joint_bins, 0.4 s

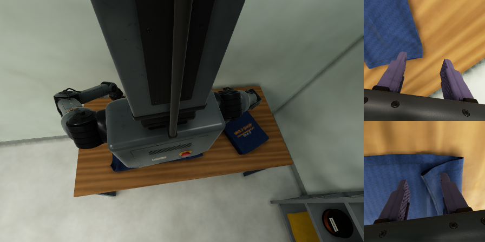R joints 33 50 -123 104 -9 -46 20, 89 -257 48, 0 0 -100, -99 -12 0, 49. L joints 55 32 -97 69 -47 -21 60, 497 230 112, 14 -1 -99, 86 50 11, 55. Torso joints 690. Base. Camera -240 43 1271, 41 -17 -89, -24 -97 8

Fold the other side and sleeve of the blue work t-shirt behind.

123 118 127 111 133 133 122 126 128 128 128 128 128 128 128 148 128 128 128 128
